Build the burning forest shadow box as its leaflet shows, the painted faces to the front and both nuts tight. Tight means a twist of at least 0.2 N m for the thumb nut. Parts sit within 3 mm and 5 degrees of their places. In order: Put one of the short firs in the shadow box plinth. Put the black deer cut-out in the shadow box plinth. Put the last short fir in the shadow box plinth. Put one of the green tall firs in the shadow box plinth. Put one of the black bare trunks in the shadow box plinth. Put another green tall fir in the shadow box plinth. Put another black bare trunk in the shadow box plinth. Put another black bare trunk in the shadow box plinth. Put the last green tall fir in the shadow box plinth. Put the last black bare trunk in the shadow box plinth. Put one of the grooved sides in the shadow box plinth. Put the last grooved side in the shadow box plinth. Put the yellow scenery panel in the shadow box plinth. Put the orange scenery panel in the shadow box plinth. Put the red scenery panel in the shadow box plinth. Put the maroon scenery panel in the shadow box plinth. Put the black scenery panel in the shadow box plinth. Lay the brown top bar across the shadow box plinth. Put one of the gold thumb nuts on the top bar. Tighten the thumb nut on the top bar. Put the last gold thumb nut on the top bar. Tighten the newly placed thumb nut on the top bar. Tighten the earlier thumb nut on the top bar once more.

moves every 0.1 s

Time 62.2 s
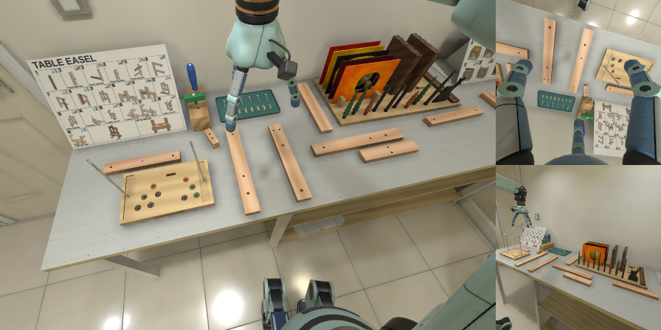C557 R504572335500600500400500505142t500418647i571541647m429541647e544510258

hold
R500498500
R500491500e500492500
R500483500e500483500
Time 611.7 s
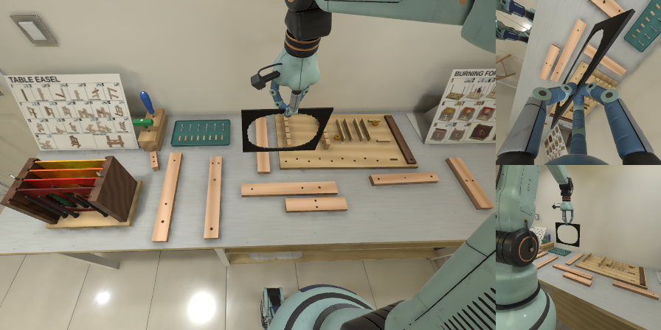C557 R524588346501600506498494600000t500489646i506504646m495504647e548508260

R479492475
R481492478
R484492481498500500500
R487493483
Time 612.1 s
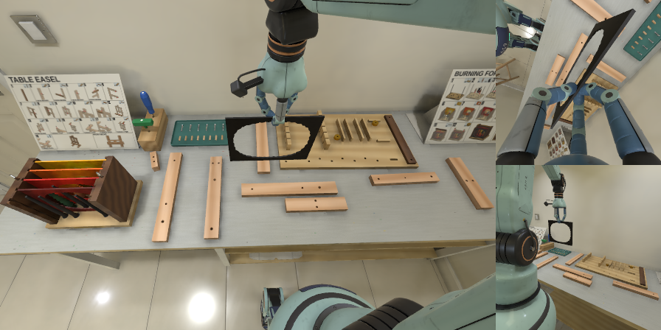C557 R516585337500600505498495600000t500489646i506504646m495504647e548507254

R489494485
R490494485
R491496486499499500500
R492496488
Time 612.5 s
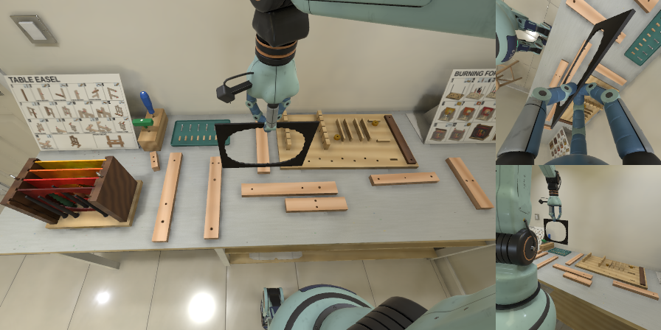C557 R511582329501600503498497600000t500489646i506504646m495504647e549506250

R493497491
R494498492
R496499494
R498500497
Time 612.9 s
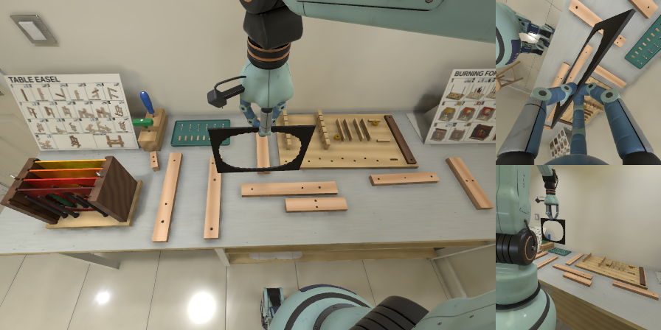C557 R508581326501600503497497600000t500489646i506504646m495504647e550506248

hold
R500500500
hold
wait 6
B500501500
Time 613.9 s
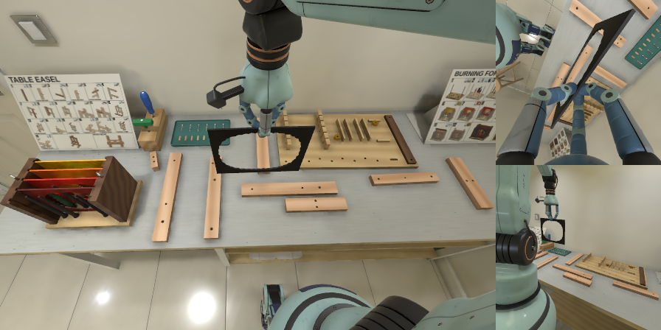C557 R508581325500600503497497600000t500489646i506504646m495504647e550506248

B499503500
B499506500
B499509500
B498511500
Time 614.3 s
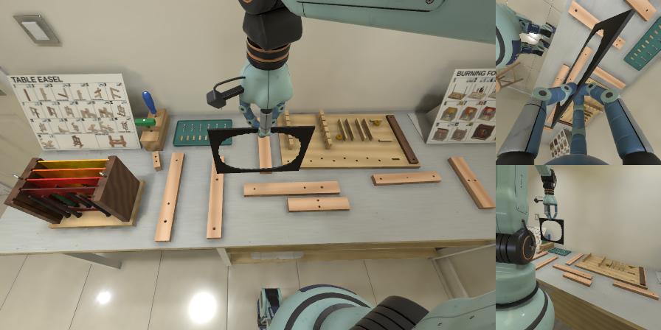C557 R508581325500600503497497600000t500489646i506504646m495504647e550506248

B498514500
B498516500
B497518500
B497520500
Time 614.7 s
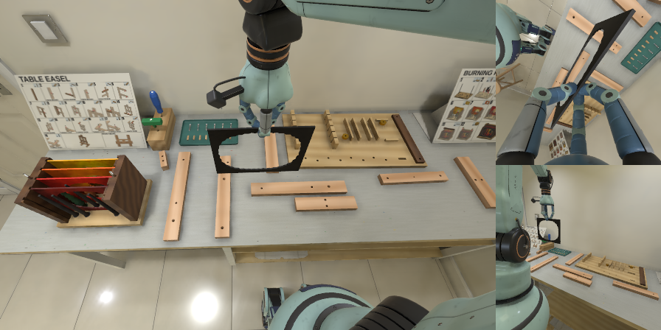C557 R508581325500600503497497600000t500489646i506504646m495504647e551506248

B496523500
B496525500
B496527500
B496528500
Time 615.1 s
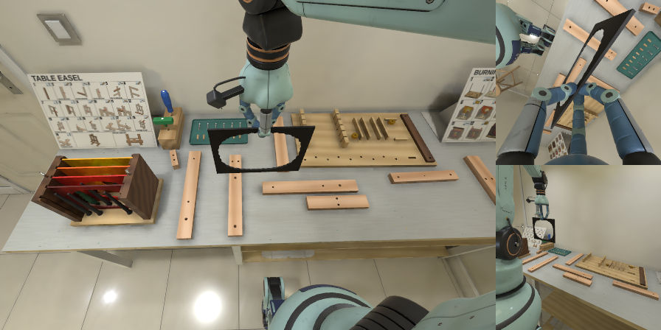C557 R508581325500600503497497600000t500489646i506504646m495504647e551506248

B495530500
B495532501
B495534501
B495535500
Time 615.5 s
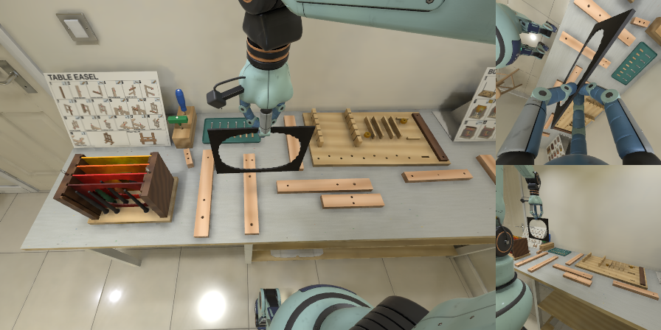C557 R508581325500600503497497600000t500489646i506504646m495504647e549506248

B494536500
B494537500
B494538500
B494539500
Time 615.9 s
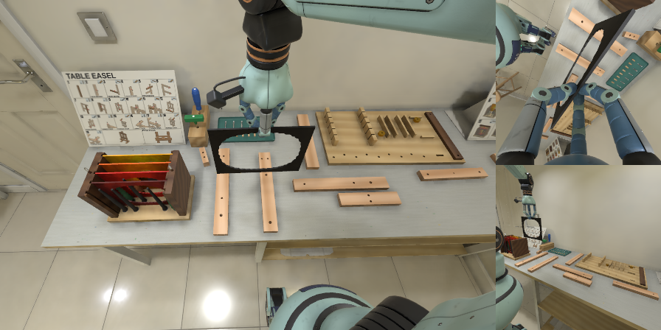C557 R508581325500600503497497600000t500489646i506504646m495504647e552506249

B494540500
B494539500
B494539500
B494539500
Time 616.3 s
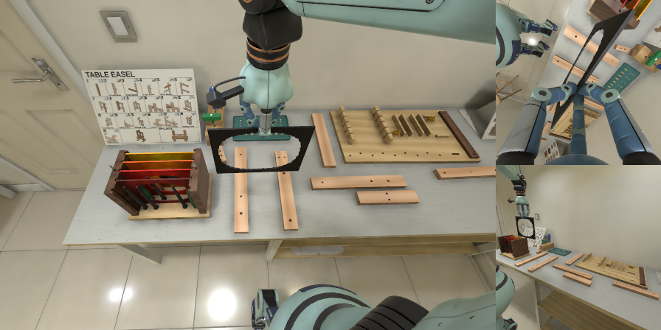C557 R508581325500600503497497600000t500489646i506504646m495504647e552506249

B494541500
B494541500
B493540501
B494538501
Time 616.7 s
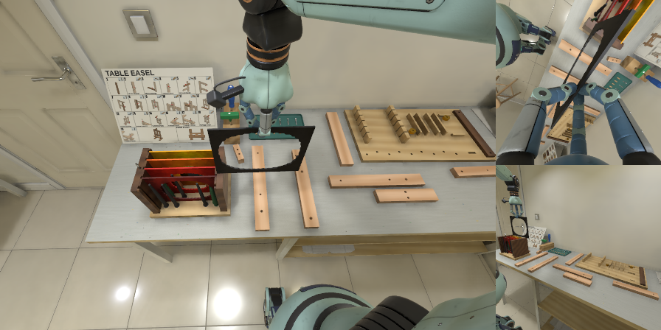C557 R508581325501600503497497600000t500489646i506504646m495504647e552505248

B494538500
B494537500
B494536500
B495535500
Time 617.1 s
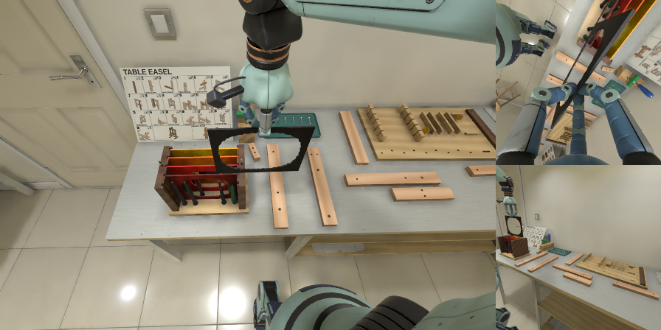C557 R508581325501600503497497600000t500489646i506504646m495504647e550505248

B495534500
B495532500
B495531500
B496529500
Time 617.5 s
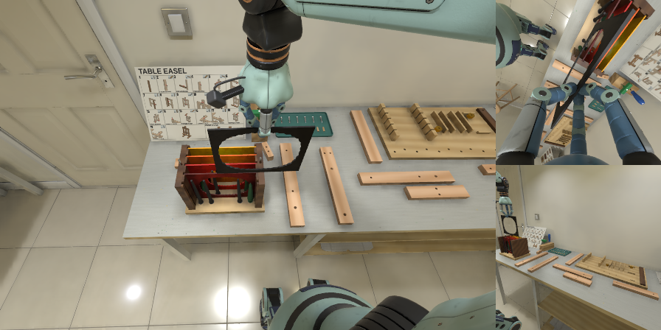C557 R508581325500600503497497600000t500489646i506504646m495504647e550505248

B496527500
B496525500
B496523500
B497521500
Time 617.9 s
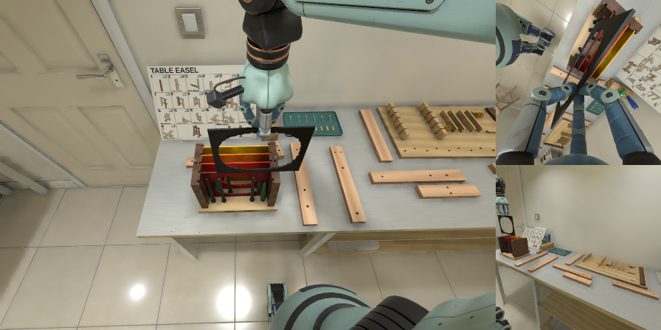C557 R508581325501600503497497600000t500489646i506504646m495504647e551505248

B497518500
B497516500
B498513500
B499511500
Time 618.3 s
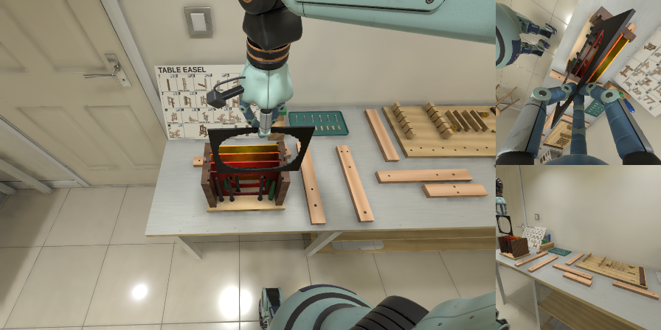C557 R508581325501600503497497600000t500489646i506504646m495504647e550505249

B499509500
B499506500
B499504500
hold
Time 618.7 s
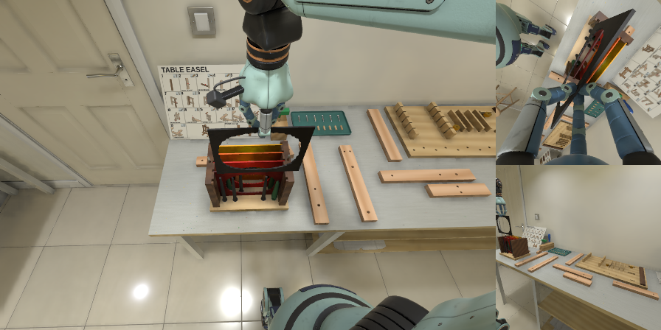C557 R508581325500600503497497600000t500489646i506504646m495504647e550506248

hold
hold
hold
hold
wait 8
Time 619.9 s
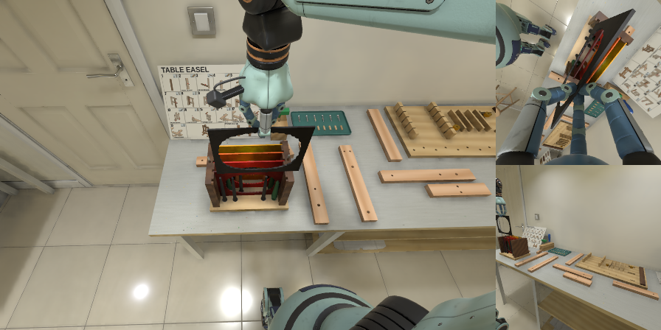C557 R508581325500600503497497600000t500489646i506504646m495504647e550506248

R498501500
R496503500
R493504501
R490505501500501500500
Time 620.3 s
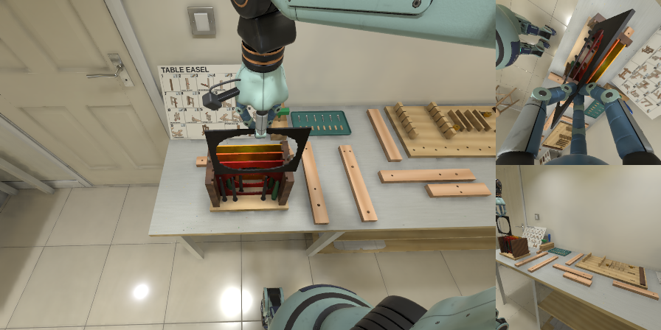C557 R506583326501600503497497600000t500489646i506504646m495504647e549506249

R489506502
R491508502
R494510502
R498513500
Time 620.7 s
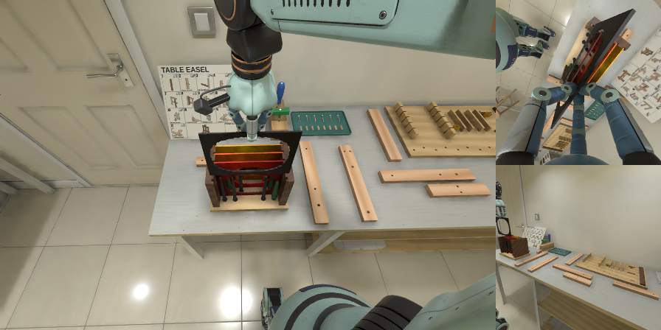C557 R502587326501600503498497600000t500489646i506504646m495504647e547506252

R500514499
R500512499501501500500
R500509499
R500506500500500500500
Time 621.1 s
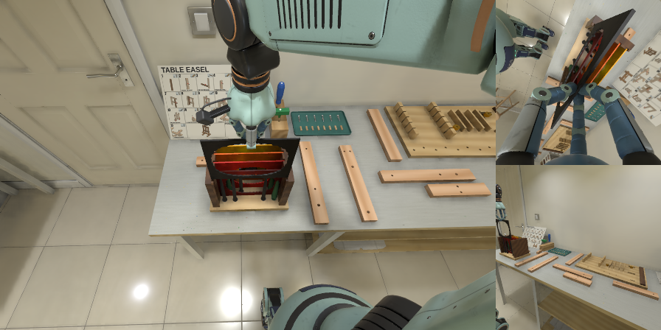C557 R502591326501600504499496600000t500489646i506504646m495504647e547506252

hold
hold
R500500500
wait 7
R500501500
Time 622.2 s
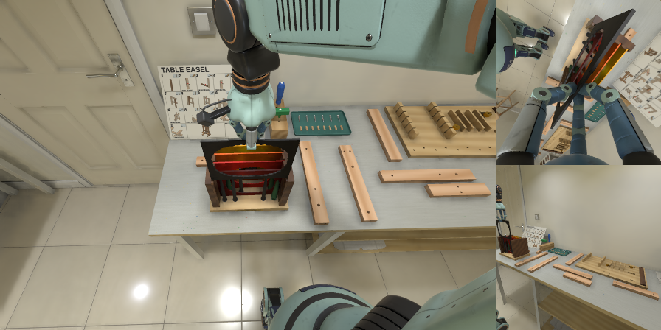C557 R502592326501600503499497600000t500489646i506504646m495504647e547507253

hold
R500502500
R500503500
R500503500
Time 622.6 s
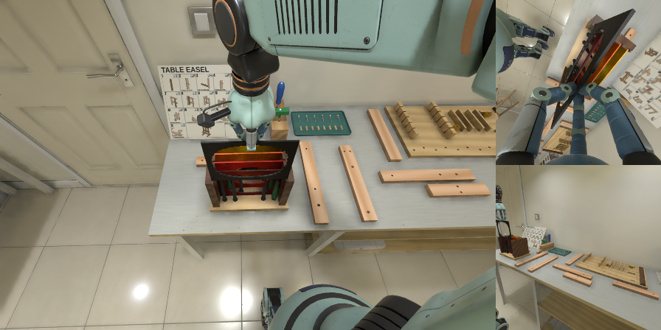C557 R502593326501600503499497600000t500489646i506504646m495504647e546507253

R500503501
R500504501
R499505500
R499504500
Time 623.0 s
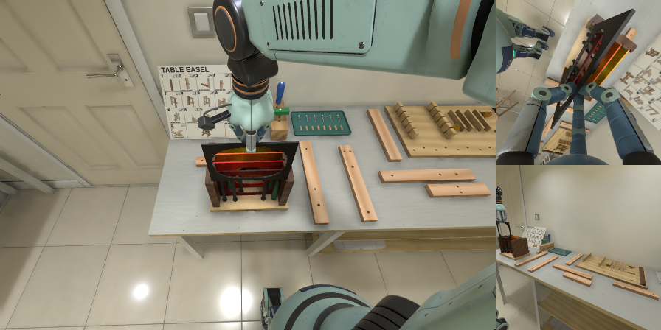C557 R502595326501600503499497600000t500489646i506504646m495504647e546507254

hold
hold
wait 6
R500502500
R501504500
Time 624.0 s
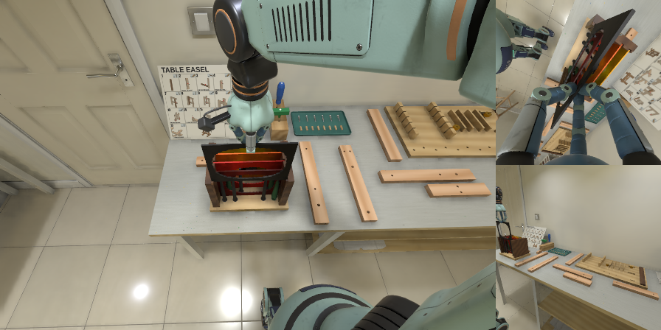C557 R502595326501600503499497600000t500489646i506504646m495504647e546507254

R501506500
R501506500
R500506500
R500506500
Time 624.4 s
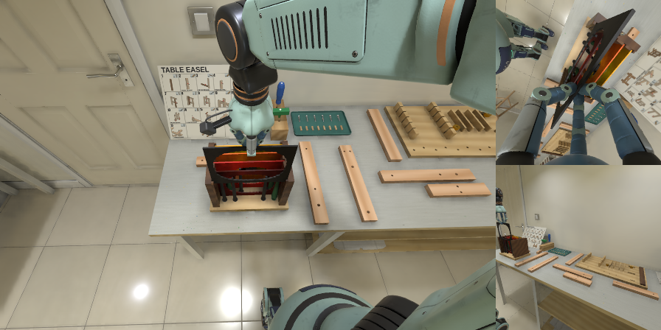C557 R502598326501600503499497600000t500489646i506504646m495504647e546507255

R500505500
R500505500
R500506500
R500506500
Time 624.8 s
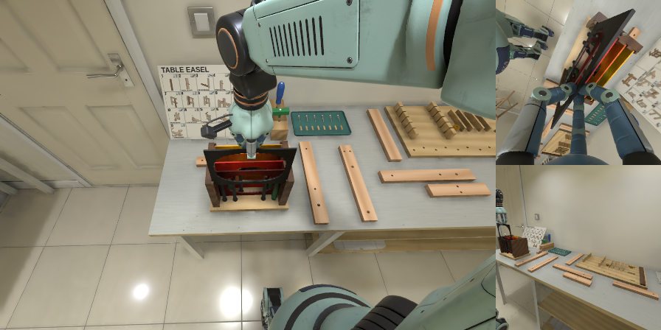C557 R502601326501600503499497600000t500489646i506504646m495504647e545507255

R500505500
R500505500
R500506500
R500506500
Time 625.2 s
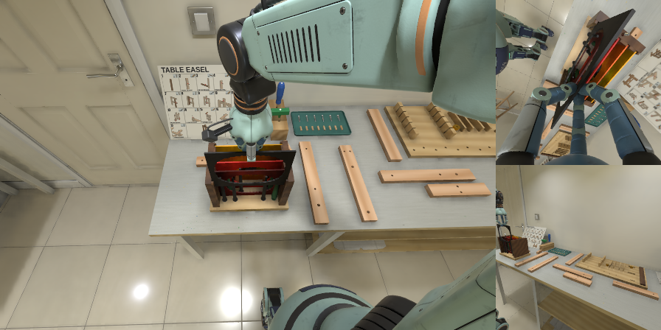C557 R502603326501600503499497600000t500489646i506504646m495504647e545507256

R500506499
R500506499
R500506499
R500506500
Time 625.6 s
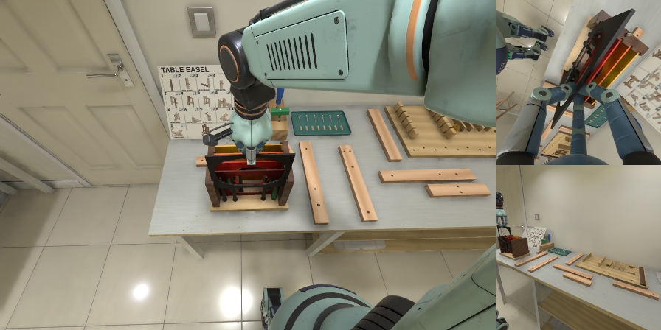C557 R502606326501600503499497600000t500489646i506504646m495504647e544508257

R500505501
R500505501
R500505501
R500506500
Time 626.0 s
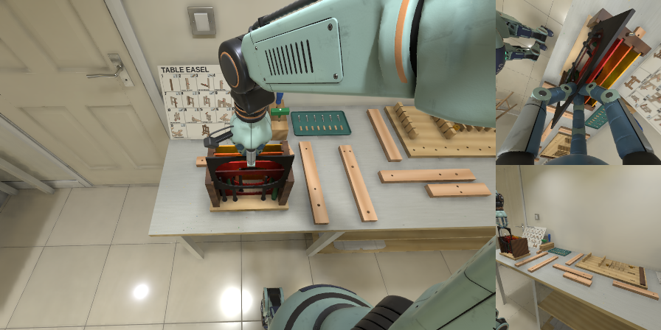C557 R502608327501600503499497600000t500489646i506504646m495504647e544508258

R500506500
R500505500
R501505499
R501506499
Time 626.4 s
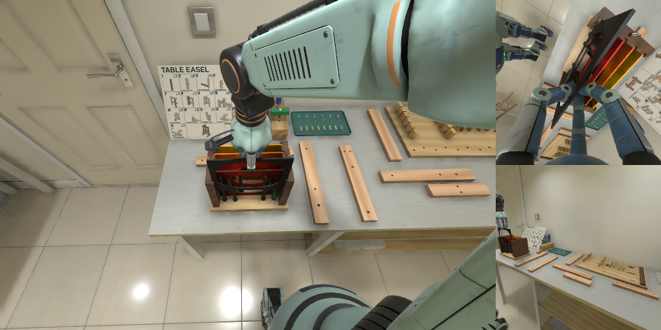C557 R503611326501600503499497600000t500489646i506504646m495504647e543508259

R500506500
R500505500
R500505500
R500505499
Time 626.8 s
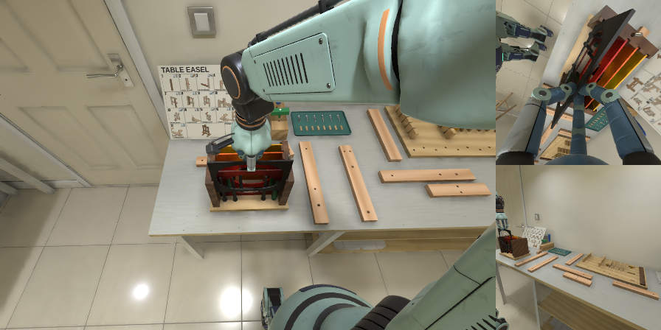C557 R503613326501600503499497600000t500489646i506504646m495504647e543509259

R500506499
R500506499
R500506500
R500505500
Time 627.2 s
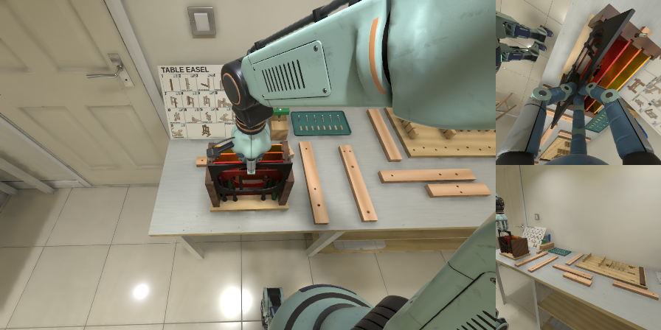C557 R503616326501600503499497600000t500489646i506504646m495504647e542509260

R500505500
R500506499
R500506499
R500506500
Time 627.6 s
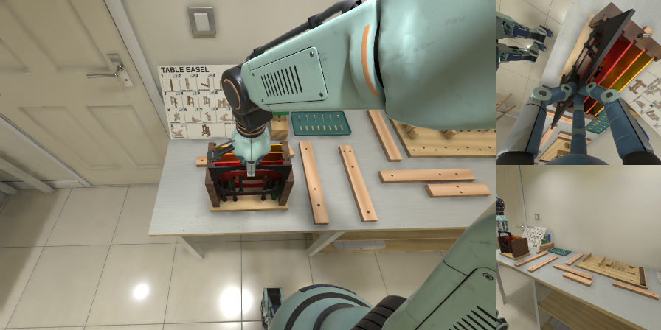C557 R503618326501600503499497600000t500489646i506504646m495504647e542509261

R500506500
R500506499
R501505499
R501505500
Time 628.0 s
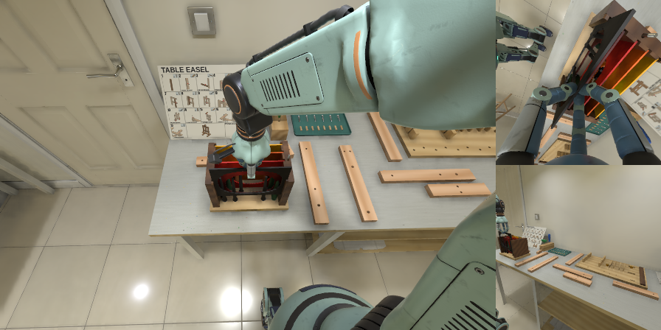C557 R503621326501600503499497600000t500490646i506504646m495504647e541510262

R501505500
R501505500
R501505500
R500506500
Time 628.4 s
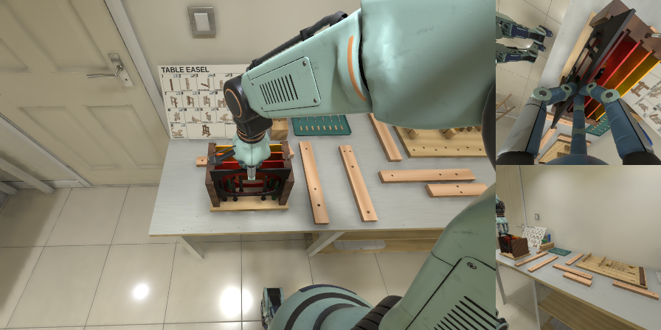C557 R503623326501600503499497600000t500490646i506504646m495504647e541510263

R500507500
R500506500
R500506500
R500506500
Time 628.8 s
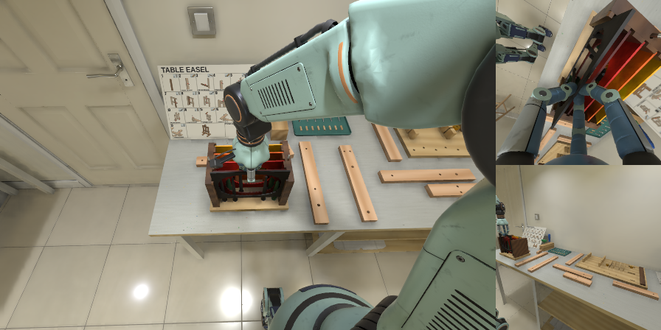C557 R503626326501600503499497600000t500490646i506504646m495504647e540511265

R500505500
R500505500
R500505500
R500505500
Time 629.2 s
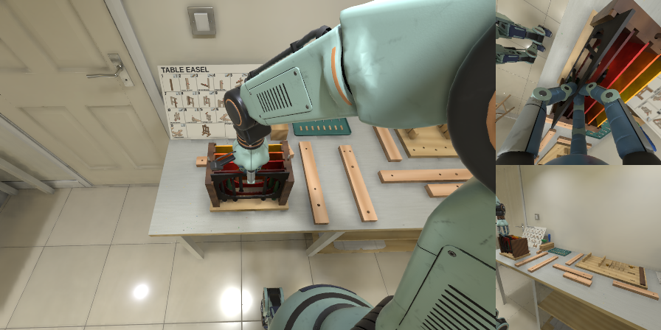C557 R503628326501600503499497600000t500490646i506504646m495504647e539511266

R500506500
R500506499
R500506499
R500506499
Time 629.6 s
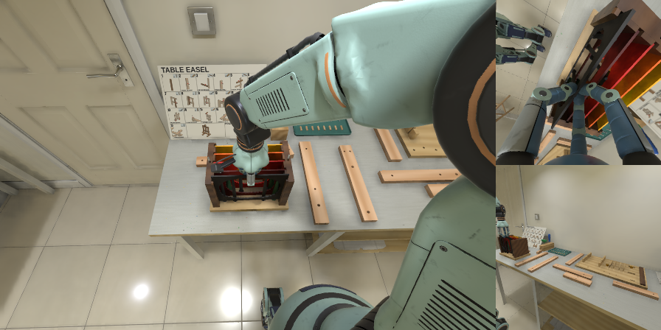C557 R503631326501600503499497600000t500490646i506504646m495504647e538512267

R500506499
R499506499
R499506499
R499506499
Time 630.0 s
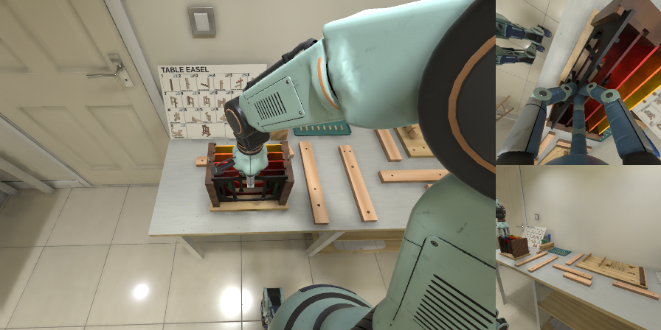C557 R502633326501600503499497600000t500490646i506504646m495504647e537513269

R500506499
R500506499
R501506499
R501506499
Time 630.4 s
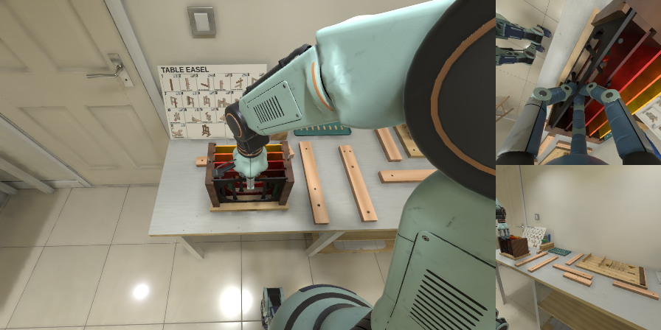C557 R502636326501600503499497600000t500490646i506504646m495504647e536513270

R500504499
R500503500
R500503500
R500503499
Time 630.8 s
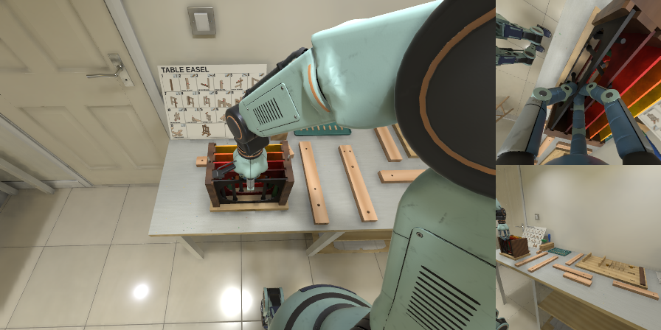C557 R502637326501600503499497600000t500490646i506504646m495504647e536514271

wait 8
R500501500
R500502500
hold
hold
Rt500509496i489493494m511493493
R500500499t500501500i499500500m501500500
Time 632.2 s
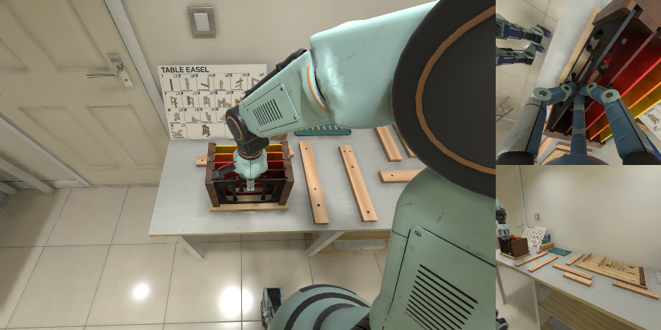C557 R502637326501600503499497600000t500489646i506504646m495504647e536514271

R499495499t500498500i502501500m498501500
R499490499t500496499i503501499m497501499
R500481499t500493499i506502499m492503499
R502473501t500498500i502500500m497500500
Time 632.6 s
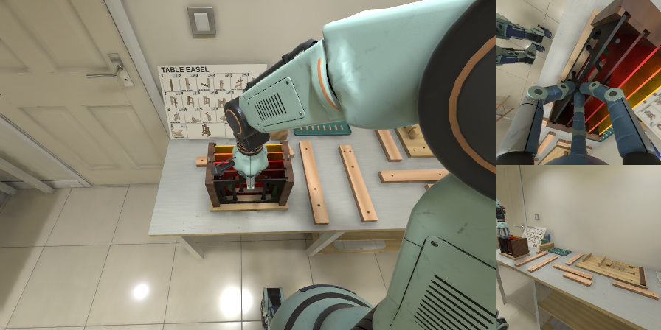C557 R502631326501600503499497600011t500484646i510507646m490507646e537513269

R505467505499502500500t500489500i512506500m487506500
R509464509498505500500t500478501i520511501m480511500
R516467512497508500500t500471500i527515500m473515499
R524473513498509501500t500480500m480511500
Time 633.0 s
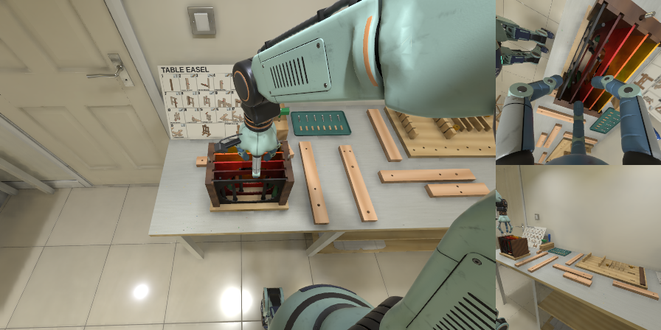C557 R508617330500600501507499600059t500460647i531518647m469518647e542510263

R533483514499511500500
R540493514499512500500
R543498514500513500500m498501500
R543499514500513499500
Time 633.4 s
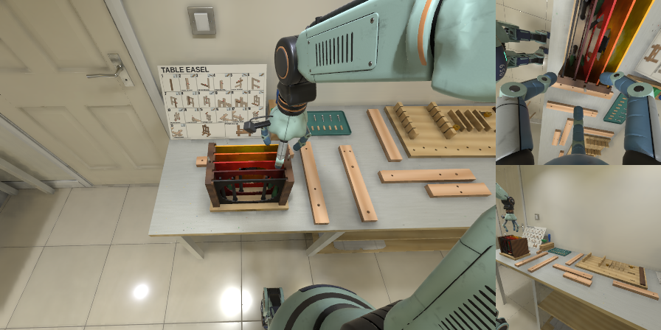C557 R525614335499600500526500597073t500455646i539522647m462522647e547509262

R543498515500512499500
R544498517500513499500
R545499517500513499500
R545500517500513499500
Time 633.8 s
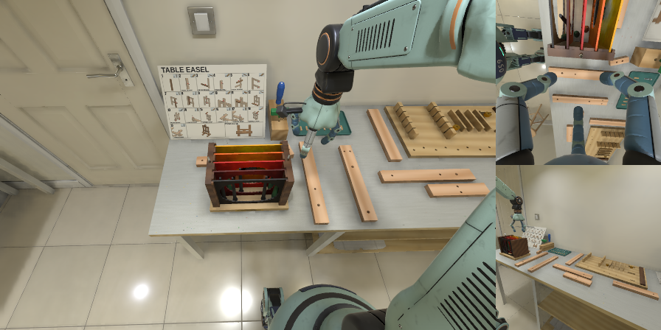C557 R542613341499600499541501591074t500455646i539523646m461522647e551510265

R545499517501513499500
R544497516501513499500
R543498515500512499500
R543499514500512499500
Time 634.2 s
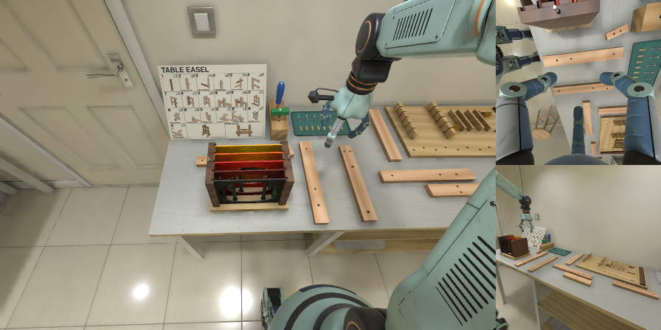C557 R564612349499600500560501580074t500455646i539523646m461522647e555512270

R542499514500512499500
R539498513500512499500
R533499511500510499500
R527498509501508499500
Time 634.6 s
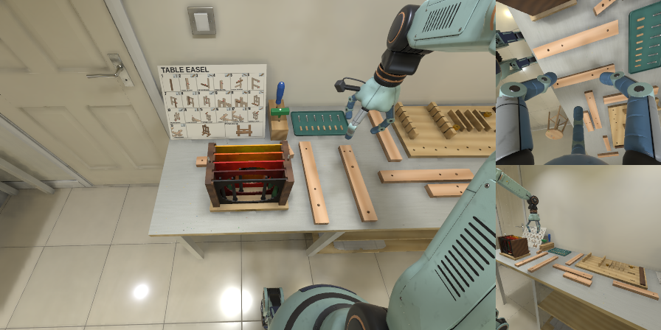C557 R580611354500600499572501569074t500455646i539523646m461522647e561515276

R520498507501506499500
R513499504500504500500
R506500502
hold
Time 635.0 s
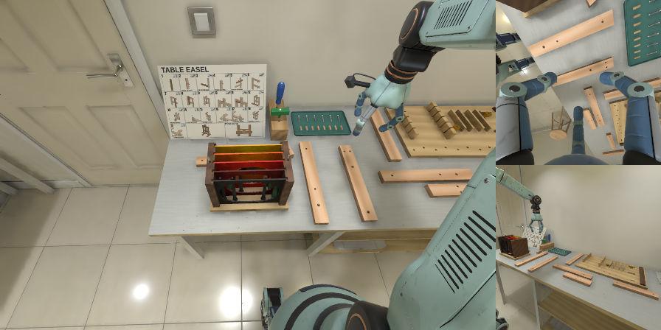C557 R585611356500600500576500565074t500455646i539523646m461522647e563517278

R500500500
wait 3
B500498500
B500496500
B501494500
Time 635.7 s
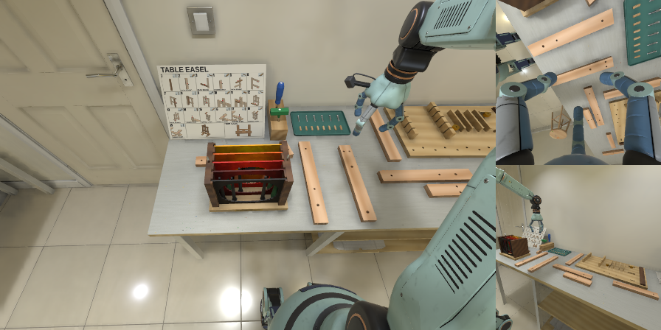C557 R585611356500600500576500565074t500455646i539523646m461522647e563516278

B501492500
B501490500
B501489500
B502488500
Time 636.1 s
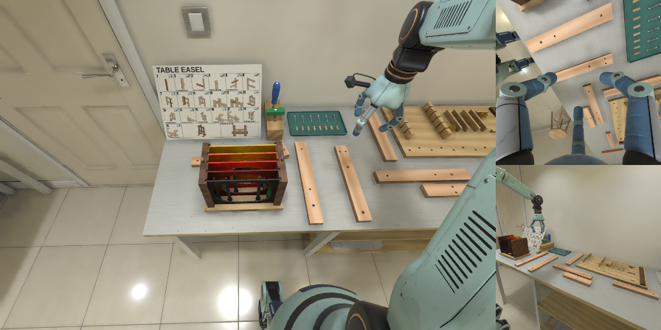C557 R585611356500600500576500565074t500455646i539523646m461522647e562516278

B502486500
B502484500
B502482501
B502481501
